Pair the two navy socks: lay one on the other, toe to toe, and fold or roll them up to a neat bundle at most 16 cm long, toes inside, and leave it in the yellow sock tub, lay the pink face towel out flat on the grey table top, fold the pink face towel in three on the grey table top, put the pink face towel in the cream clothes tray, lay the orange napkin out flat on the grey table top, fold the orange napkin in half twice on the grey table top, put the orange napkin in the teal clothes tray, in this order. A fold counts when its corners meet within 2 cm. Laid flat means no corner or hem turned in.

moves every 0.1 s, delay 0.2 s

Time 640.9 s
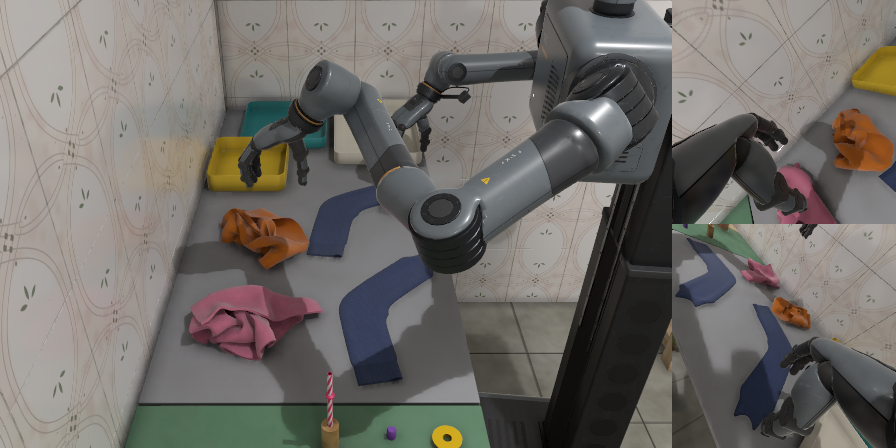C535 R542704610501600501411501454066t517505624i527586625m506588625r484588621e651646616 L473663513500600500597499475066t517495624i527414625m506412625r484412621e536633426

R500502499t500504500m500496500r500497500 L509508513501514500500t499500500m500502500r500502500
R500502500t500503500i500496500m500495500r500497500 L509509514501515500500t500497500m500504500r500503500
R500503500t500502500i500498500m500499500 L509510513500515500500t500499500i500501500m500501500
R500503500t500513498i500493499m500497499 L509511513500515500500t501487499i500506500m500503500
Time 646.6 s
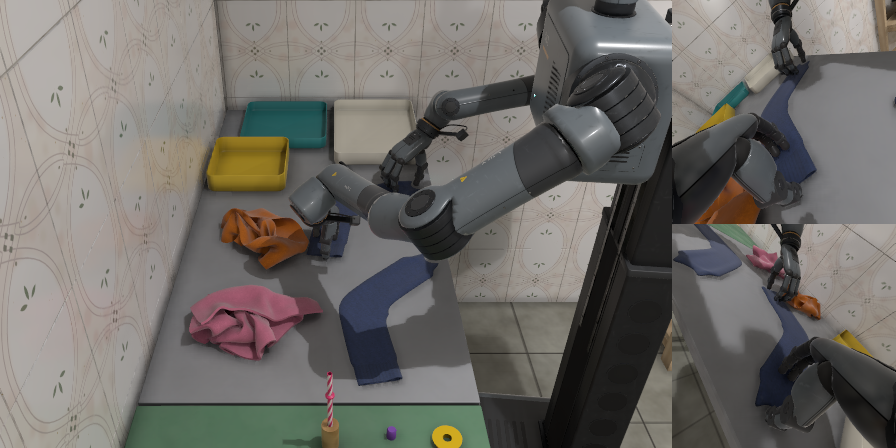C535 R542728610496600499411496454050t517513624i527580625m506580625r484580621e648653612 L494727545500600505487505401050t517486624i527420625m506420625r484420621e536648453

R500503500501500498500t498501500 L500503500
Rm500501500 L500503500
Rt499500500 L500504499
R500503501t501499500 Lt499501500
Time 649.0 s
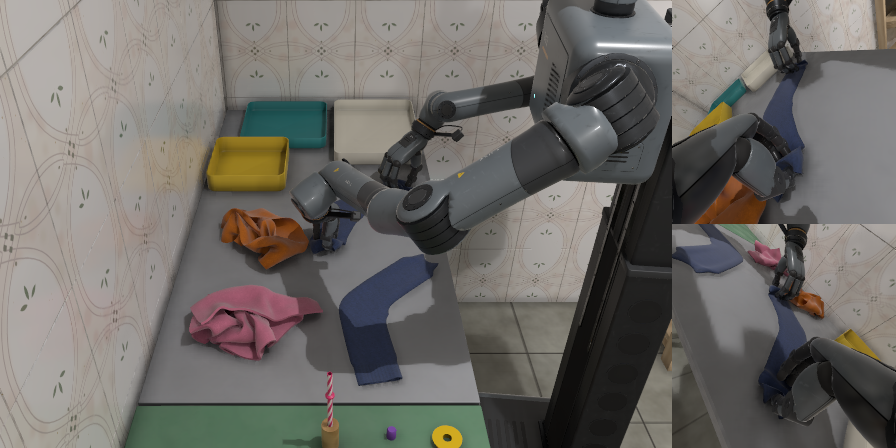C535 R540728608499600501412499453008t519539619i525561622m506566623r486567621e645655612 L494728547500600502487502401005t518459619i525440622m506435622r486434621e536648456

R497502498t501508498 L501503503t501492497r500505500
R498503499t501506499i499492498m500496500r500495500 L500504502t501494498i499507498m500503500r500505500
Rt501503500i499494499m500498501r500496500 Lt500498500i500505499m500502501r500504500
Rt500499501i500496499m500499501r500496500 Lt500502501i500502500m500501501r500503500
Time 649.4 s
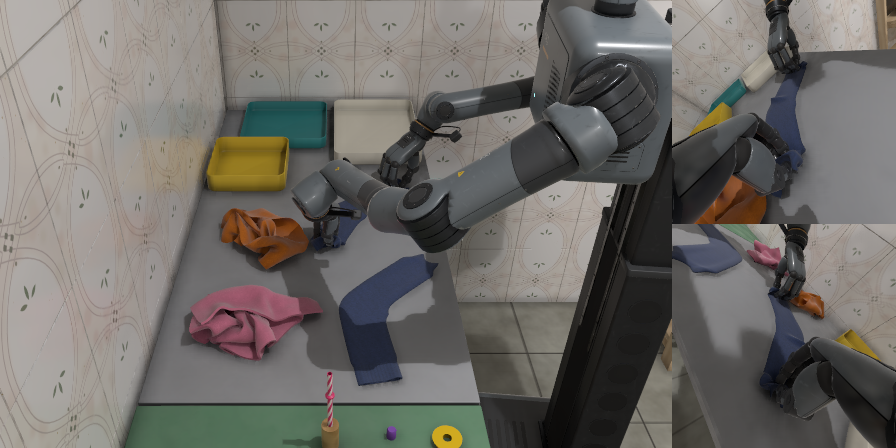C535 R539728608499600501411499454000t518544618i525558623m506559622r486561621e644655612 L494728548500600502487502401000t518457619i525442622m506441622r486440621e536648457

Rt500497502i500497500r500496500 Lt499504502i500501501m500500501r500503500
Rt500497502m500500501
R499504500t501506498i499494499m500497500 L500504500t501494498i500505499m500502500
R498504499t502517493i499489496m500494499r500498500 L500504502t502483493i499510496m500505498r500502500
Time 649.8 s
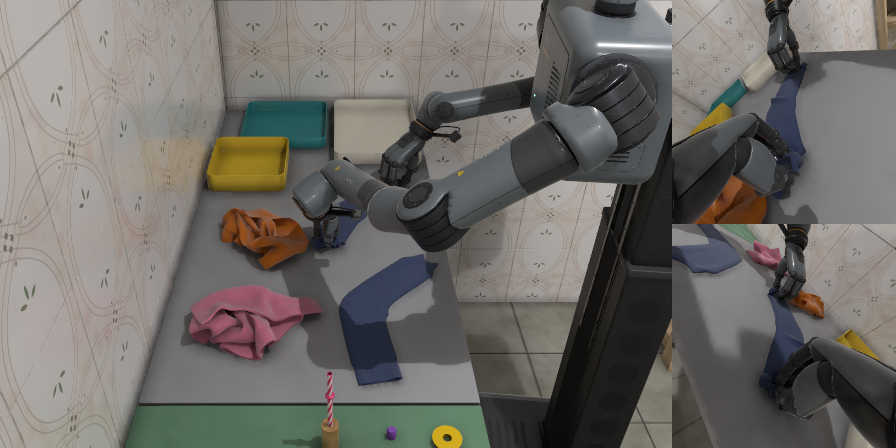C535 R538728608498600501411499454000t518541620i524556623m506558623r487556621e644656612 L494728549500600502487502401001t517461621i524444623m506442623r487444621e536648458

R497504499t502520491i499488495m500494498 L500504503t503480491i499512495m500506498
R497503499i499488495m500495498r500498500 L500504504
R497503499t503516493i499490496m500495498r500498500 Lt503480492m500505499
Ri499490496 Lr500501500
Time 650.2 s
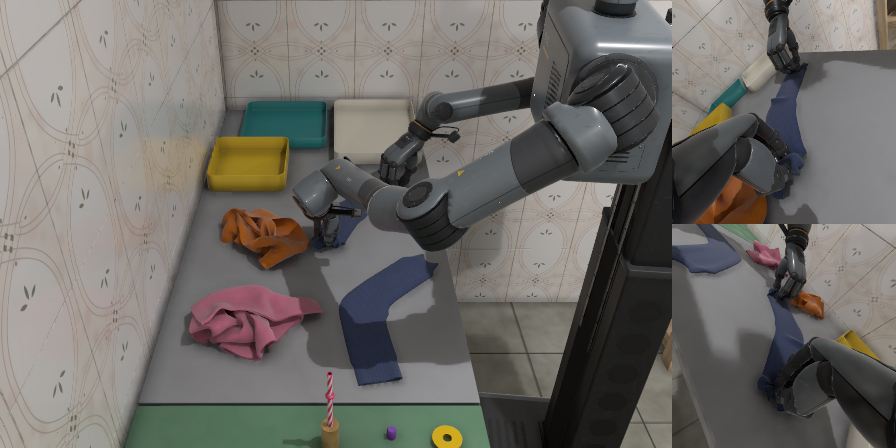C535 R537729607499600501411499454000t517546619i524552622m506554622r487553621e643656612 L494728550500600502487502401000t517460621i524445623m506445622r487446621e536648459

Ri499490496m500495498r500499500 Lt503480491i499513495m500505498
R500504500t503516492i499489496m500494498r500499500 Lt503479491m500506498r500502500
Rr500498500
Ri499489495 L500504500i499514495
Rt504517492i499489495m500494498 Lt503478490r500501500
Li499515494m500506497r500501500
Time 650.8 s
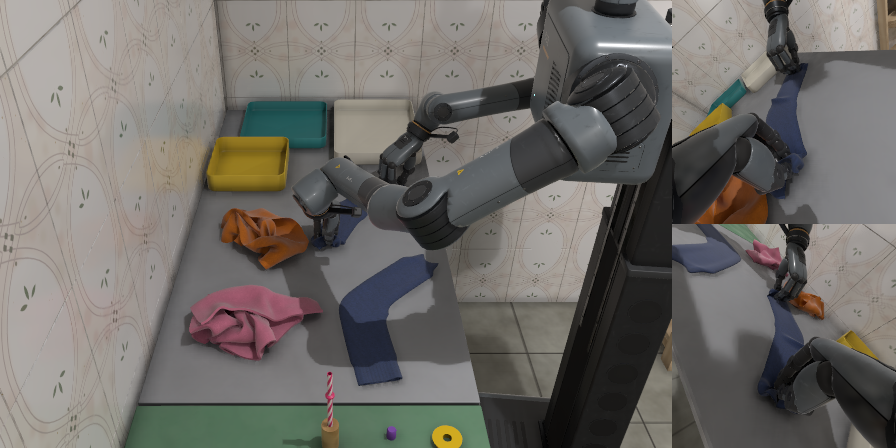C535 R537728607499600501411499454000t517546620i524550622m506553623r487550621e643656612 L494728550500600502487502401000t517459621i524446623m506446623r487448621e536648459

Ri499489495 L500504500m500507497r500502500
R499500501m500494497r500499500 L499500503t503477489
R498494503i499488495 L498494506
R494484504t504518491m500493497 L496485509
R492475503t504517492 L495476509
R491472502i499487494r500499500 L496473506500499500500i499515494
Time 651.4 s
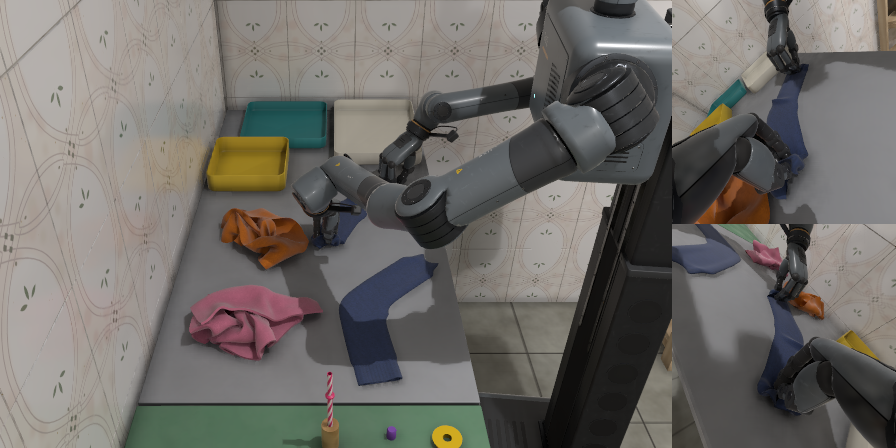C535 R536725608499600501411499454000t516548619i524551623m506550622r487549621e643656613 L493725553500600501487501401000t517459621i524446624m506446623r487450621e535647460

R490473501499499500500i499487494 L497473502
R489475495499498500500t504517492m500496498 L497475495500498499500
R504510500501501500500i499486494 L500510500500500500500t504476489m500507497
Rm500495498r500503500 Li499515493r500501500
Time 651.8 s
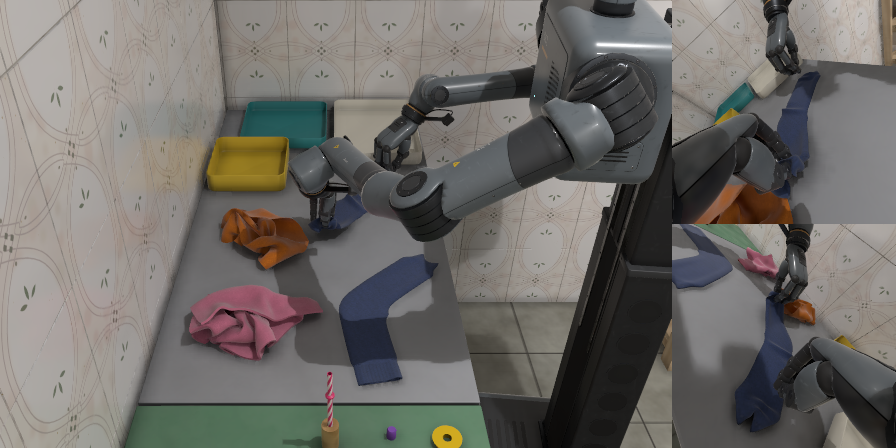C535 R532714608499600500412499452000t516548620i524550623m506550622r487548621e640653617 L492713553500600501489501401000t517460622i524446624m506446623r487450621e532643457

hold
Rt505518491
Rm500495498 L501501499m500508497
hold
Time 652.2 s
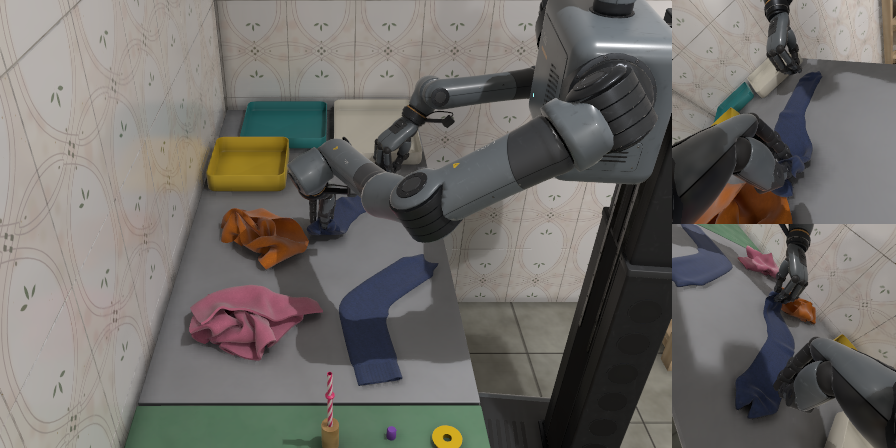C535 R534719608499600501411499454000t516548620i524550624m506549623r487551621e642654615 L492719554500600501488501401000t517459622i524446624m506446624r487451621e533645459

R500501498t504515492i499488494m500497498r500502500
R499501495500499500500t502497500i500504500m500510502r499509501 Lt504475489i499516493
R497502491500498499500t500473504i502524503m500523503r498526501
R495503488500498499500t499464504i503534501m500535503r497529500
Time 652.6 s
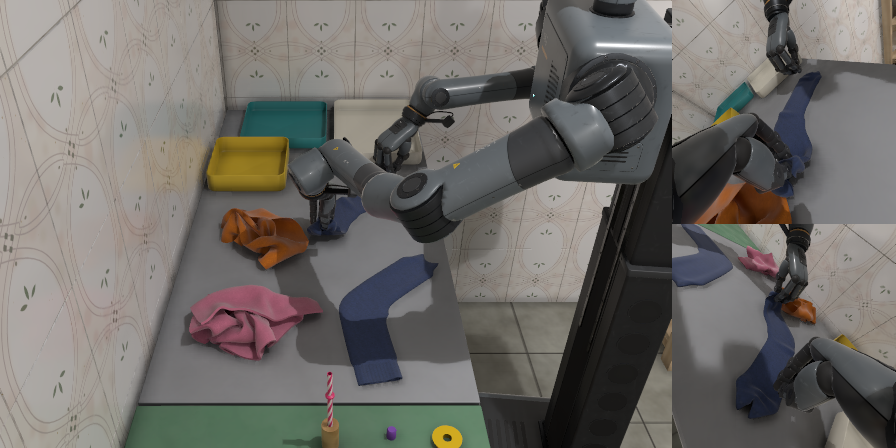C535 R534719608499600501411500454000t516548620i524550624m506549623r487552621e642654615 L492719554500600501488501401000t517459622i524446624m506447624r487451621e533645459

R495504488t501465502m500526500r498521499 Lm500509496r500501500
R496504490500499499500t501479500i502516499m500516499r499510499 Lt504475488i499517493
R497506493500498499500r499506499
R497509495
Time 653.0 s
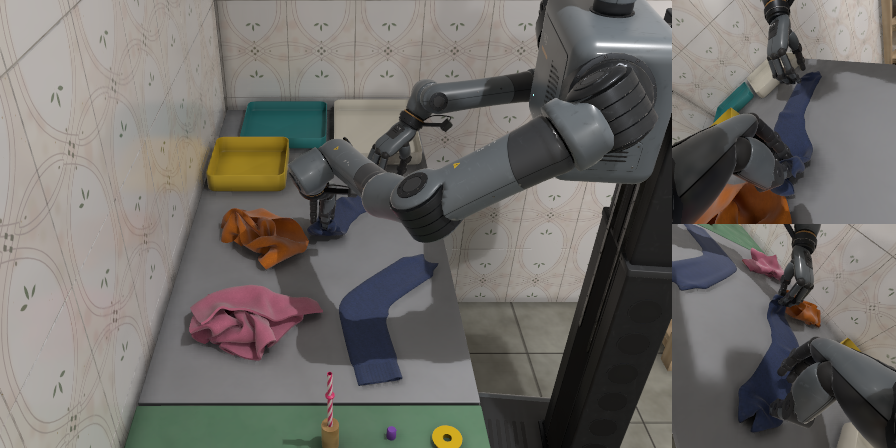C535 R532721603500600501413501451056t517511624i527584625m506584625r484582621e639656614 L492719554500600501488501401000t517459622i524446625m506446624r487451621e533645459

R497511496t500499500 Lt504474488i499517492r500501500
R498511498
R499509499
hold
